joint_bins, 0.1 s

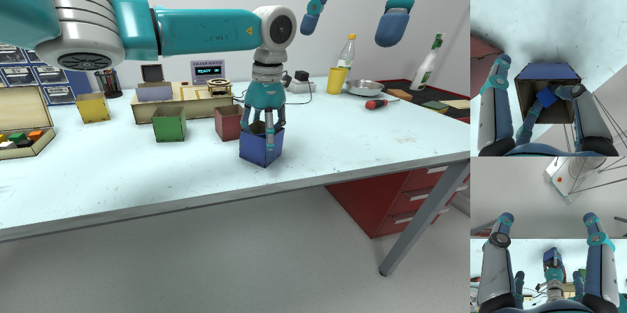R joints 90 13 -54 81 84 -108 -7, 416 43 285, 0 0 -100, 0 100 0, 126, tips 0 -73 123, 72 0 123, 0 72 123, -72 0 123. L joints 60 32 -50 65 -118 91 -15, 560 220 58, 0 0 -100, 61 -79 0, 19, tips 0 15 122, 76 0 122, 0 -18 122, -76 0 122. Torso joints 430. Camera 153 46 292, 71 43 -55, 52 -85 0

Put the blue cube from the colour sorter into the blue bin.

128 128 128 128 128 128 128 255 128 128 128 128 128 128 128 128 128 128 128 128 128 128 128 128 128 128 128 9 128 134 131 128 128 128 128 120 133 128 128 128 128
